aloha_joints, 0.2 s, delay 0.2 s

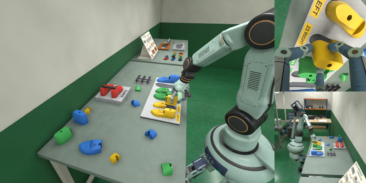R joints 76 -4 136 35 39 -66, 119 -319 75, 20 -14 -97, 79 -57 24, 38, tips 0 -25 145, 24 13 146, -24 13 146. Torso joints 120. Base. Camera 560 293 598, -25 -81 -54, -95 31 -1
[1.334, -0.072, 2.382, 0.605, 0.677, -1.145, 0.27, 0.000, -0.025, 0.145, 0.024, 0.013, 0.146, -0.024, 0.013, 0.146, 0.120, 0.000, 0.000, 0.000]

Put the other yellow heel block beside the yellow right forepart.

[1.325, -0.064, 2.392, 0.614, 0.652, -1.150, 0.16, 0.000, -0.017, 0.141, 0.007, 0.006, 0.139, -0.008, 0.006, 0.139, 0.120, 0.000, 0.000, 0.000]
